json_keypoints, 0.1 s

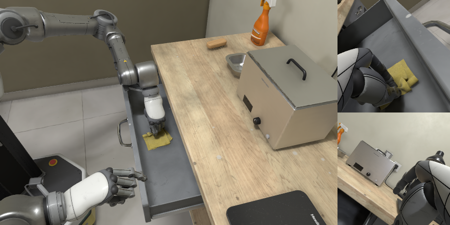R 690 67 957, 38 55 -74, 43 61 67, 43, tips 12 10 134, 16 91 136, 7 48 80, -11 43 71. L 531 383 744, -1 0 -100, -78 63 1, 0, tips 19 -53 133, 17 -68 134, 7 -48 68, -11 -46 61. Camera 906 -113 1494, -36 59 -72, 85 52 0
{"right": {"points": [643.9, 0.4, 1046.5, 676.0, 47.5, 936.3, 703.0, 85.6, 978.4], "thumb": [12.0, 10.5, 134.0], "index": [16.5, 91.3, 135.7], "middle": [6.8, 47.6, 79.9], "ring": [-11.1, 43.2, 70.9]}, "left": {"points": [531.9, 382.1, 864.0, 523.2, 389.0, 744.1, 538.7, 376.4, 743.9], "thumb": [19.1, -53.2, 132.7], "index": [17.1, -67.8, 133.9], "middle": [7.4, -48.1, 68.4], "ring": [-10.7, -45.7, 60.7]}}

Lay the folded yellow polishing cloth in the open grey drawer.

{"right": {"points": [644.4, 0.9, 1046.2, 676.4, 48.1, 936.1, 703.4, 86.1, 978.1], "thumb": [12.6, 10.3, 134.0], "middle": [6.8, 47.0, 80.1], "ring": [-11.2, 43.5, 70.7]}, "left": {"points": [537.0, 375.9, 884.5, 525.9, 384.9, 764.9, 541.3, 372.2, 764.2], "thumb": [23.2, -86.3, 112.3], "index": [22.8, -34.4, 118.2], "middle": [7.4, -48.6, 67.8], "ring": [-10.7, -46.5, 60.4]}}
